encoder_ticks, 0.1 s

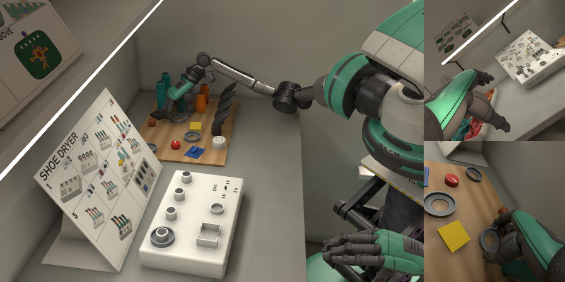R joints 14 55 44 80 61 -83 -28, 444 -663 26, 0 0 -100, 100 -9 0, 52, tips 15 11 124, 24 78 125, 6 78 125, -10 40 64, -21 39 58. L joints 30 56 10 114 101 -57 -29, 553 245 192, 41 -46 -79, -53 59 -62, 96, tips 15 12 123, 21 -106 124, 4 -106 125, -13 -107 122, -28 -104 102. Torso joints 130. Base. Camera 1053 578 806, -43 -72 -54, -86 51 1
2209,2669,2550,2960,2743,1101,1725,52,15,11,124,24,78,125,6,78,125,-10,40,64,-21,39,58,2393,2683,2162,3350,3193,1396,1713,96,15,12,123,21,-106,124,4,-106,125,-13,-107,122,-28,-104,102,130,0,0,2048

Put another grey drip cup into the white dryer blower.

2224,2693,2547,2980,2750,1073,1757,37,16,30,122,23,68,124,6,69,123,-10,40,61,-21,39,56,2393,2683,2163,3350,3194,1395,1713,96,15,12,123,21,-106,124,4,-106,125,-13,-107,122,-28,-104,102,130,0,0,2048
